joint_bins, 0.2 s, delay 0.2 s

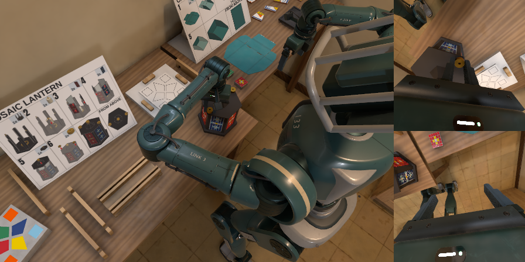R joints 101 74 -89 127 -80 98 -126, 342 -292 233, 0 0 -100, 0 -100 0, 110. L joints 84 24 -86 105 85 -93 -150, 410 50 153, 0 1 -100, 76 65 1, 22. Torso joints 382. Base. Camera 18 544 1039, 34 -38 -86, -67 -74 6

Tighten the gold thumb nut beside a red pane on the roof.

128 128 128 128 128 128 128 255 128 128 128 128 128 128 128 81 128 128 128 128
